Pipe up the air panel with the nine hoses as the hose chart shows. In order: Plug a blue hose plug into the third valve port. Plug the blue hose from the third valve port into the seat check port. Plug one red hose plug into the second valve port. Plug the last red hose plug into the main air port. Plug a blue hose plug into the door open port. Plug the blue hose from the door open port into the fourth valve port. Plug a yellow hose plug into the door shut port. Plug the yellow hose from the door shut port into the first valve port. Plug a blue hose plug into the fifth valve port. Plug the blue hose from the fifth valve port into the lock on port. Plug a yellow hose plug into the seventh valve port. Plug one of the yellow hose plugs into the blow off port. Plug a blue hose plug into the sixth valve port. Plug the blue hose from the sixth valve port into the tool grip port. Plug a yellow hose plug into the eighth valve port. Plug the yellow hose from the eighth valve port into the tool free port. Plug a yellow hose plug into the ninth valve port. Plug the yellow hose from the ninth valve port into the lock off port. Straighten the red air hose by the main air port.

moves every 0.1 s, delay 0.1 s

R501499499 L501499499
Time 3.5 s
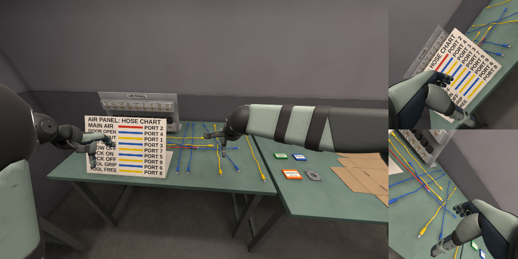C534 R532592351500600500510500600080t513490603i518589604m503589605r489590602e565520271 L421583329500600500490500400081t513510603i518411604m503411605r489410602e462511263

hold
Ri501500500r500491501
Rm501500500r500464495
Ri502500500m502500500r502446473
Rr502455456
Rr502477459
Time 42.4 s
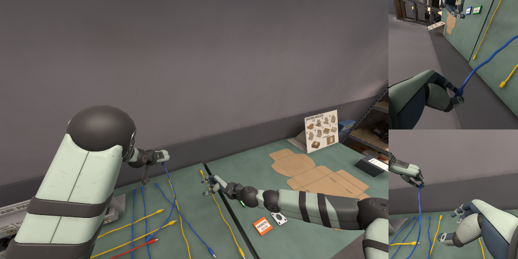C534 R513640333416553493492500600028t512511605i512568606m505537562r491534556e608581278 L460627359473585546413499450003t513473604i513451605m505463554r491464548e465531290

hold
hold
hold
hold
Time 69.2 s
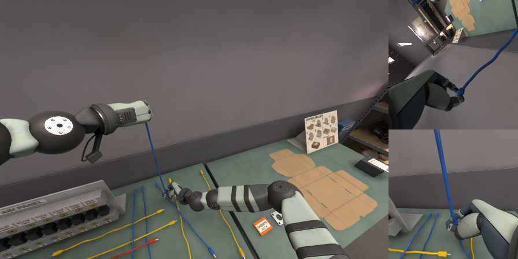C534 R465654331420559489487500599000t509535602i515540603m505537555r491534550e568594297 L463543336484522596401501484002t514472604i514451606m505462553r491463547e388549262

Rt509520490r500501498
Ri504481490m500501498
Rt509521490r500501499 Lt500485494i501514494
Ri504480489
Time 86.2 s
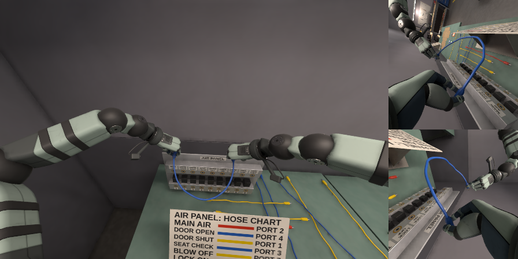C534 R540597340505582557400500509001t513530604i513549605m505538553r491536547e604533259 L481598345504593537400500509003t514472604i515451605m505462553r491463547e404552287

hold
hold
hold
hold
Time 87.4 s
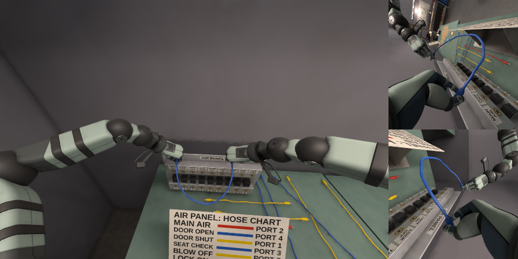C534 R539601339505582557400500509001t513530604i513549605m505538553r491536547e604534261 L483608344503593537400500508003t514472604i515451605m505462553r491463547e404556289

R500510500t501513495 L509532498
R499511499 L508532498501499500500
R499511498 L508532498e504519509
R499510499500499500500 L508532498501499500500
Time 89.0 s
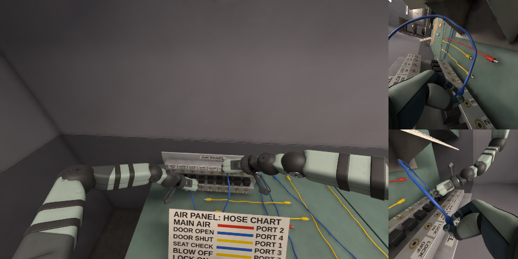C534 R537618340503584555400500506001t513530604i513549605m505538553r491536547e603541269 L498663343502592539400499506002t514471604i513451605m505462553r491463547e417583302

R499508499 L501523501
R499505499 L500517502i503515494
R499503499 L500511502
L500505501
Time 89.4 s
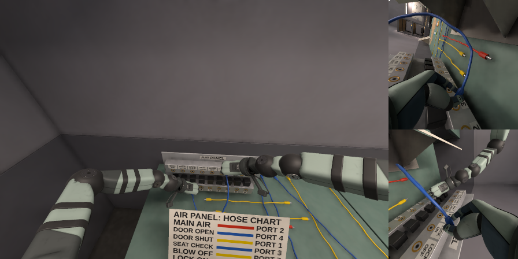C534 R537621340503584555400500506001t513530604i513549605m505538553r491536547e602543271 L499673345502592539400499506002t514471604i514451606m505462553r491463547e421589303

hold
hold
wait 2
Rt500510497i502490497
Rt499506498i501494498 L499499500
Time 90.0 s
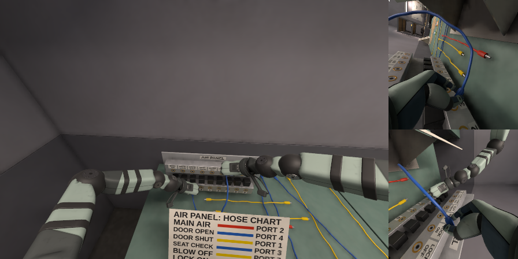C534 R537621340503584555400500506001t513530604i513549605m505538553r491536547e602543271 L499673345502592539400500506002t514471604i514451606m505462553r491463547e421590303

Rt499504499i501495499m500500501r501500501
hold
Rr500499502
Rt501505499m500499501
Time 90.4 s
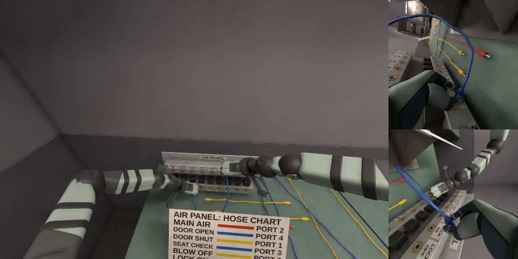C534 R537621340503584555400500506000t512531604i514547605m505538553r492536547e602543271 L499673345502592539400500506002t514471604i514451606m505462553r491463547e421590303

Ri500497499
Rt501504499i500497499m500500501
Rt500497501i499503501m500499508r501498507
Rt500500501i500500501
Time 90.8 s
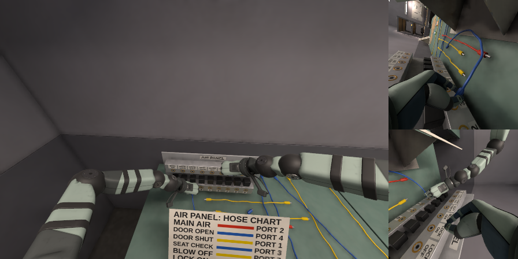C534 R537621340503584555400500506000t513534603i514544604m506537554r491535549e602543271 L499673345502592539400500506002t514471604i514451606m505462553r491463547e421590303

Rt500501501
Ri500497501
Rt500504500i500497500
Rt500504499i500496499
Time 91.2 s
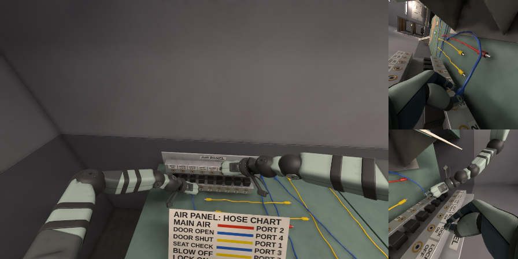C534 R537621340503584555400500506000t513534604i514545605m506536562r492533555e602543271 L499673345502592539400500506002t514471604i514451606m505462553r491463547e421590303

Rt501510497i502490496m500500498r500501498 Lt500486495
Rt502515494i503485494m500500497r500500497
hold
Rm500500497r500500498
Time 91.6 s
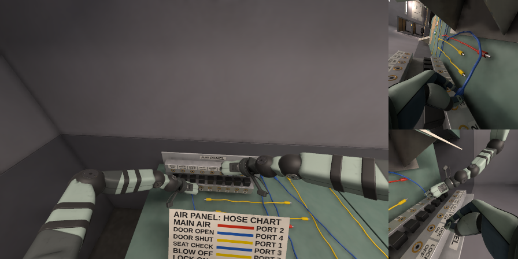C534 R537621340503584555400500506000t513535604i514543605m506536560r492534554e602543271 L499673345502592539400500506002t514471604i514451606m505462553r491463547e421590303

Rm500500497r500500498
Rr500500498
Rm500500497r500500498
Rr500500498
Rm500500497r500500498
Rm500501498r500500498 L499500500
Rr500501498 L499501500
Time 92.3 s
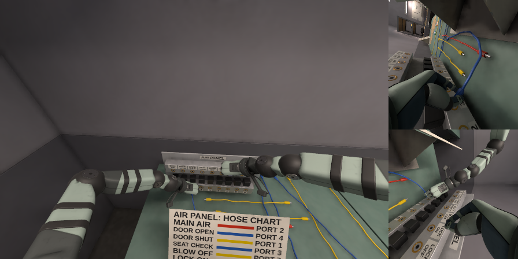C534 R537621340503584555400500506000t512536604i514543605m506536555r492534550e602543271 L499673345502592539400500506002t514471604i514451606m505462553r491463547e421590303

Rm500501499 L499502500
Rm500501499 L500501500
Rr499501499 L500500501
L500499501
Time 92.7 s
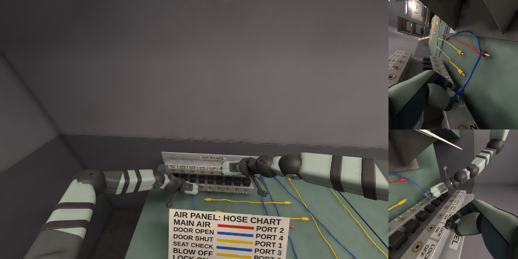C534 R537621340503584555400500506000t512536604i514543605m506538553r492535548e602543271 L499674346502592539400500506002t514471604i514451606m505462553r491463547e421590303

Rr499501499 L499499501
Rr500501500 L500499501
L500499502
hold
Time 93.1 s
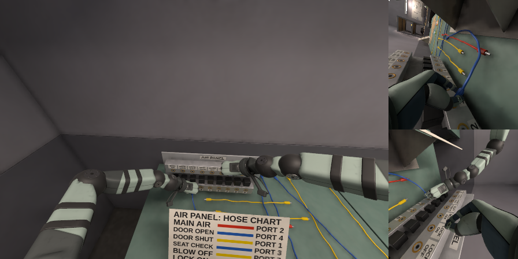C534 R537621340503584555400500506000t512536604i514543605m506538553r491536547e602543271 L499674347502592539400500506002t514471604i514451606m505462553r491463547e422590303

L500499501
hold
hold
hold
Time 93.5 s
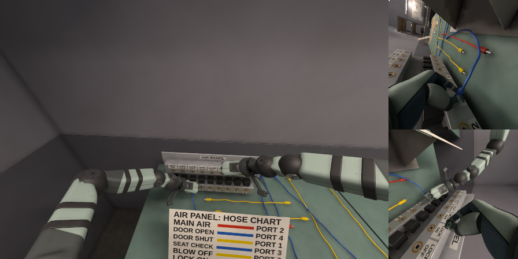C534 R537621340503584555400500506000t512536604i514543605m506538553r491536547e602543271 L499674347502592539400500506002t514471604i514451606m505462553r491463547e422590303

L500498500
hold
L500497500t500484494i502517493
L499497501t500481492i503520491
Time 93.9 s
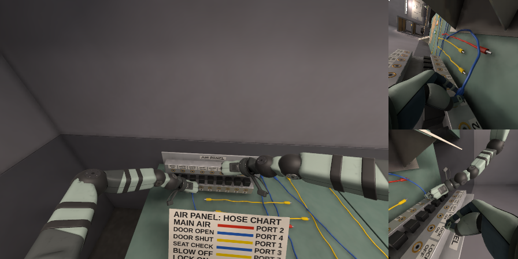C534 R537621340503584555400500506000t512536604i514543605m506538553r491536547e602543271 L499674347502592539400500506002t514471604i514451606m505462553r491463547e422590304

L499497501t501478490i504523489
L499497501t501475488i505525487
L499497501t502473486i506528484
L499497502t502470484i507531482
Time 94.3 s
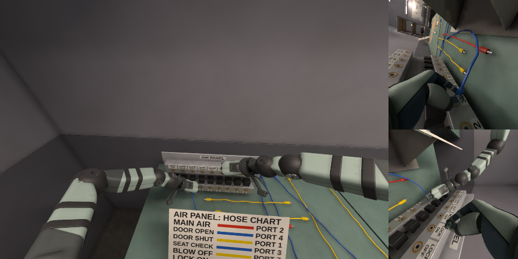C534 R537621340503584555400499506000t512536604i514543605m506538553r491536547e602543271 L499673348502592539400500506001t514471604i513451605m505462553r491463547e422589304

hold
L499498503
L499498504
L499498504
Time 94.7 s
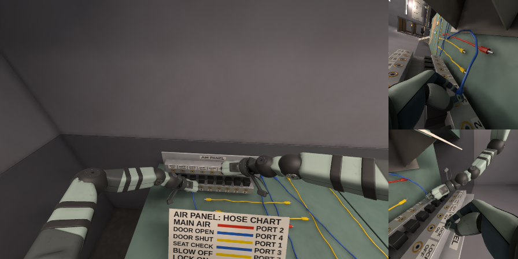C534 R537621340503584555400499506000t512536604i514543605m506538553r491536547e602543271 L499673348502592539400500506001t514470604i513451605m505462553r491463547e422589304

L499498504
L499499504
L499498504
L499498505
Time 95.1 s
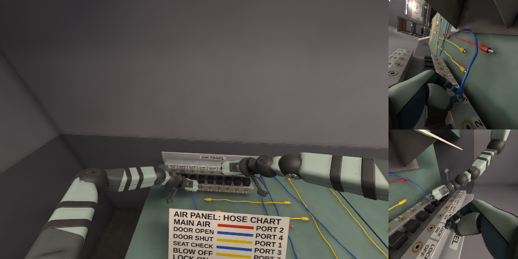C534 R537621340503584555400499506000t512536604i514543605m506538553r491536547e602543271 L499673349502592538400500506001t515470604i513451605m505462553r491463547e423589304

L499499506
L499499507t500471485
hold
L499499500500500500500
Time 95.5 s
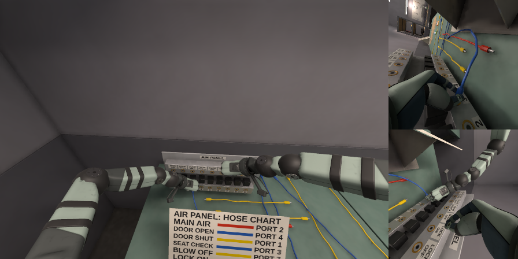C534 R537621341503584555400500506000t512536604i514543605m506538553r491536547e602543272 L499673350502592538400500507001t515470604i513451605m505462553r491463547e423589305

L499499500501499500500
hold
hold
hold
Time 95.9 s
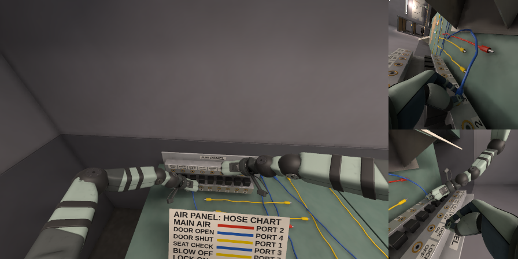C534 R537621340503584555400500506000t512536604i514543605m506538553r491536547e602543271 L499673349502592538400500506001t514470604i513451605m505462553r491463547e423589304

hold
L499498501
hold
L498497502
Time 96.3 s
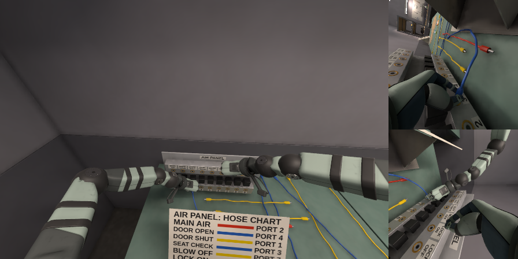C534 R537621340503584555400500506000t512536604i514543605m506538553r491536547e602543271 L499673349502592538400499506001t514470604i513451605m505462553r491463547e423589304

hold
L498497502
L498498503
L498498504
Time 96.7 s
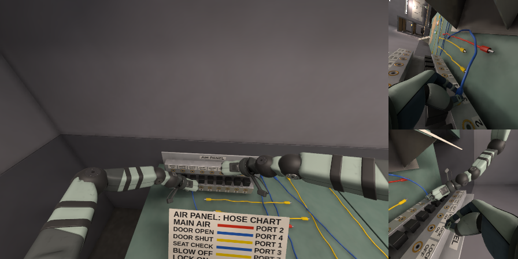C534 R537621340503584555400499506000t512536604i514543605m506538553r491536547e602543271 L499672349502592538400500506001t514470604i513451605m505462553r491463547e422589304

L498498504
L498498504
L498498505
L498498506
L498498506
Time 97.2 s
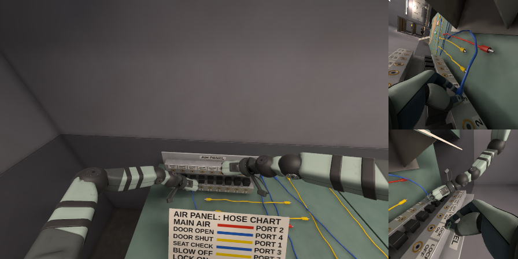C534 R537621340503584555400499506000t512536604i514543605m506538553r491536547e602543271 L499673349502592538400500506001t514470604i513451605m505462553r491463547e423589304

L498498506
L498498507t499471485i506531481
hold
L498498508
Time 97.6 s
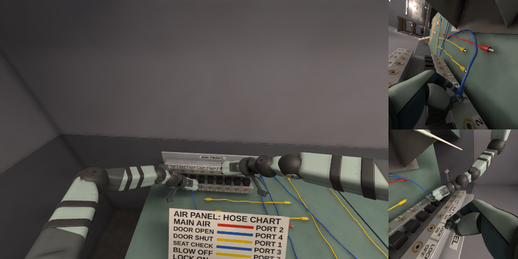C534 R537621341503584555400499506000t512536604i514543605m506538553r491536547e602543272 L499673350502593538400500507001t514470604i514451605m505462553r491463547e423589305

L499498508
L499498508
L499498507
L499498507
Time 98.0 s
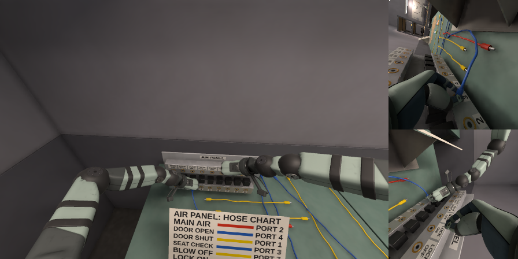C534 R537621341503584555400499506000t512536604i514543605m506538553r491536547e602543272 L499673351502593538400499506001t514470604i514451605m505462553r491463547e424589305

hold
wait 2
L499498505
L499498504
hold
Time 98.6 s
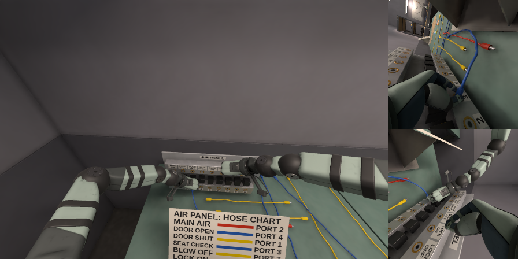C534 R537621341503584555400500506000t512536604i514543605m506538553r491536547e602543272 L499673351502593538400499506001t514470604i514451605m505462553r491463547e424589305

L499498503
L499498502
L499498501
hold
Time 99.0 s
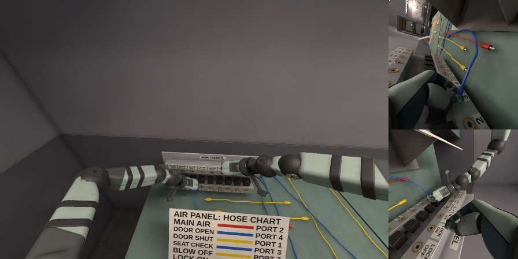C534 R537621340503584555400500506000t512536604i514543605m506538553r491536547e602543271 L499673351502592538400499506001t513470604i514451605m505462553r491463547e423589305

hold
hold
L499498501
L499498500
L499498499
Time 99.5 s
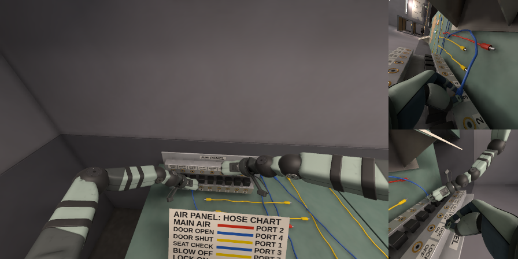C534 R537621340503584555400500506000t512536604i514543605m506538553r491536547e602543271 L499673350502592538400500506001t513470604i514451605m505462553r491463547e423589304

L499498498
L498497497
hold
L499498496t503472485
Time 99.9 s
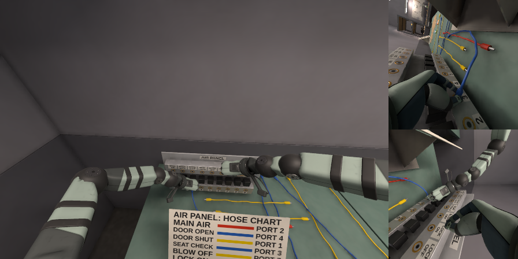C534 R537621340503584554400499506000t512536604i514543605m506538553r491536547e602543270 L498673349502592539400500506001t512470604i514451605m505462553r491463547e422588304

L499497495
hold
L499498494
hold
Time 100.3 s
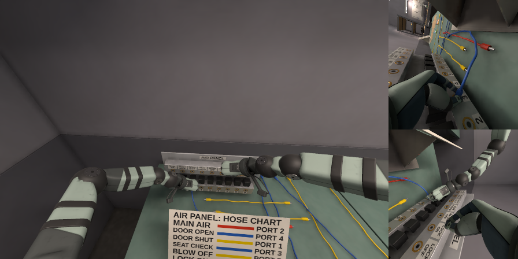C534 R537621340503584554400499506000t512536604i514543605m506538553r491536547e602543270 L498672349502592539400500505001t512470604i514451605m505462553r491463547e422588303

L499498498500500500500
hold
hold
hold
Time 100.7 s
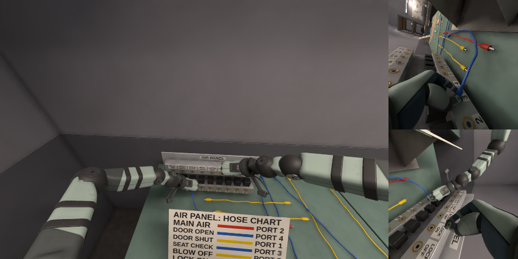C534 R537621340503584555400499506000t512536604i514543605m506538553r491536547e602543270 L498673349502592539400500505001t511470603i514451605m505462553r491463547e422588303

hold
hold
L499499498
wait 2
Lt505472486
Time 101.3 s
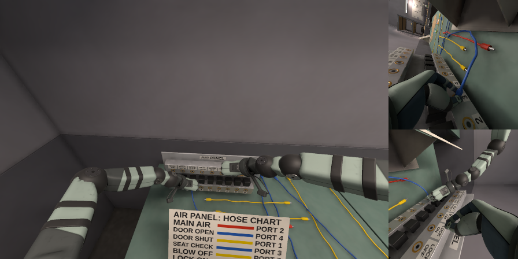C534 R537621340503584555400499506000t512536604i514543605m506538553r491536547e602543270 L498673350502592539400500505001t512470604i514451605m505462553r491463547e422588304

hold
L499499499
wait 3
Lt502480492i503522490
Lt501495499i501505499
Lt500501500i500499500
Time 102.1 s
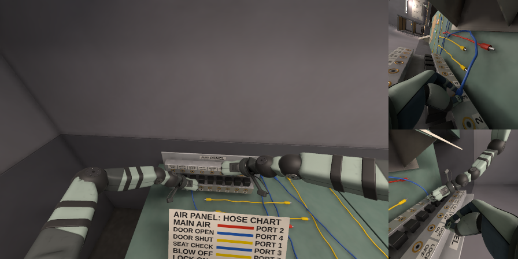C534 R537621340503584555400499506000t512536604i514543605m506538553r491536547e602543271 L498673350502592539400500505002t512471604i514450606m505462553r491463547e423588304

hold
Lt500501499i500500499
Li500500499
Lt500504500i500498500
Lt500507501i499494500m500501504r500501503
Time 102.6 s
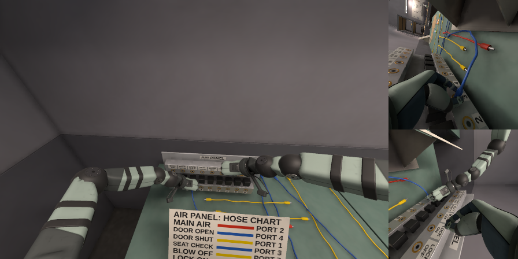C534 R537621340503584555400500506000t512536604i514543605m506538553r491536547e602543271 L498673350502592539400500505005t512472603i514448606m505462553r491463547e423588304

Lt500508501i498491499m500501506r500502505
Li499494500m500502506r500502505
Lm500500505r500502505
Lm500500504r500501504
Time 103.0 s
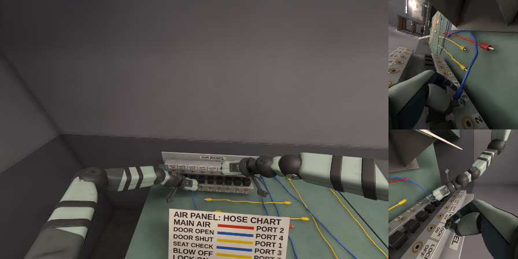C534 R537621340503584555400500506000t512536604i514543605m506538553r491536547e602543271 L498673350502592539400500505015t512480604i513440605m505464558r491466552e423588304

Li500501500m500499503
hold
hold
R504501499500501500500i502487494 L500496496m500500501
R510503499499502500500t501504498i501495498m500499503r500499502 L500492494
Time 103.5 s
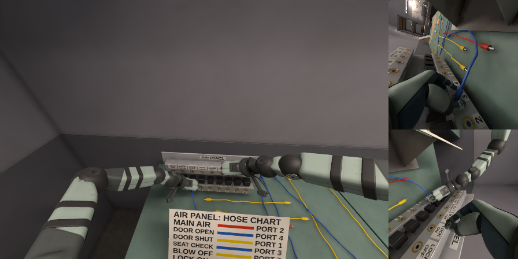C534 R537621340503584555400500506000t512536604i514543605m506538553r491536547e603543271 L498673350502592539400500505017t512481604i513440606m505463562r491466555e422588304

R516506499498504501500t500491500i499509500m500498506r500499504 L499489493
R520509499497505501500t500484500i495516500m500499506r500498508 L499487493
R525512498496506501500t500485501i498515500m500499507 L499484492
R529513498496508501500i498510500m500500505 L499482492500501500500
